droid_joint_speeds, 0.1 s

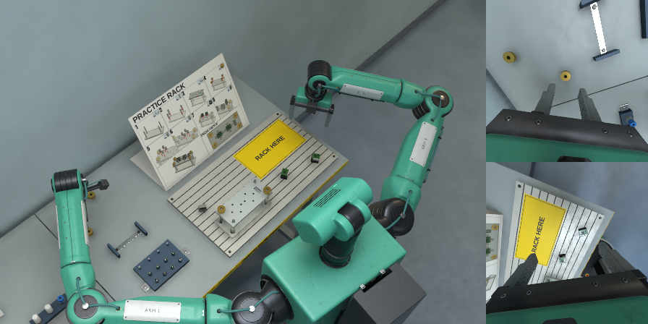R joints 117 61 -98 110 -73 99 -81, 513 -325 194, 1 0 -100, -76 -65 -1, 110. L joints 95 57 -88 79 -88 96 -88, 654 450 90, -1 -1 -100, -93 36 1, 42. Torso joints 543. Base. Camera -269 593 1616, 44 -36 -82, -59 -81 4

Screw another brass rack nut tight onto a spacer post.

[0.00, 0.00, 0.00, 0.00, 0.00, 0.00, 0.00, 0.00, -0.20, 0.00, -0.05, 0.00, -0.08, -0.21, 0.02, 0.62, 0.001, 0.000, 0.000, 0.00]
